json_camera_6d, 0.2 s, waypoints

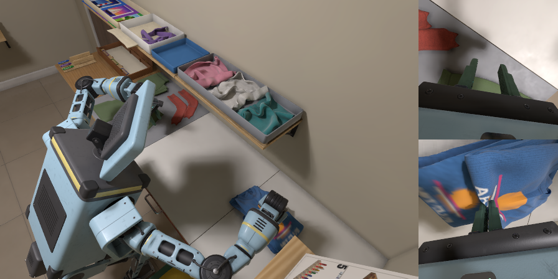R 266 324 1040, 14 46 87, -65 -62 43, 4. L -296 -108 1343, 22 62 75, -49 74 -47, 40. Base. Camera 1831, 3 -66 -75
{"right": {"position": [0.266, 0.324, 1.040], "rotation": [-0.746, 0.630, -0.215, -0.651, -0.622, 0.434], "gripper": 0.004}, "left": {"position": [-0.296, -0.108, 1.343], "rotation": [0.844, 0.268, -0.466, -0.491, 0.736, -0.466], "gripper": 0.040}, "base": [0.000, 0.000, 0.000]}

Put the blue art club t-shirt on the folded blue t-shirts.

{"right": {"position": [0.273, 0.333, 1.035], "rotation": [-0.754, 0.619, -0.222, -0.644, -0.627, 0.440], "gripper": 0.002}, "left": {"position": [-0.296, -0.108, 1.343], "rotation": [0.844, 0.268, -0.466, -0.491, 0.736, -0.466], "gripper": 0.040}, "base": [0.000, 0.000, 0.000]}
